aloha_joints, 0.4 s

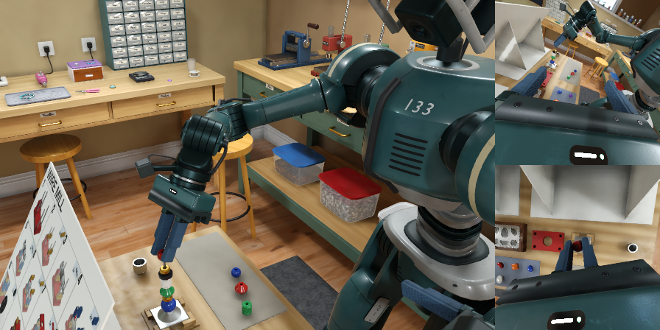R joints 70 21 -67 98 -126 85 39, 536 -10 153, 43 23 -87, 48 -88 0, 18. L joints -7 42 38 112 127 -93 134, 337 314 246, 24 -96 -17, -95 -27 17, 110. Torso joints 430. Base. Camera 597 636 630, -28 -85 -44, -95 31 0
[-0.117, 0.741, 0.656, 1.954, 2.225, -1.627, 2.344, 1.00, 1.225, 0.366, -1.162, 1.702, -2.197, 1.488, 0.686, 0.17, 0.430, 0.000, 0.000, 0.000]

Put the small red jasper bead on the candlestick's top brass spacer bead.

[-0.117, 0.741, 0.656, 1.954, 2.225, -1.627, 2.344, 1.00, 1.200, 0.370, -1.178, 1.698, -2.219, 1.459, 0.685, 0.09, 0.430, 0.000, 0.000, 0.000]
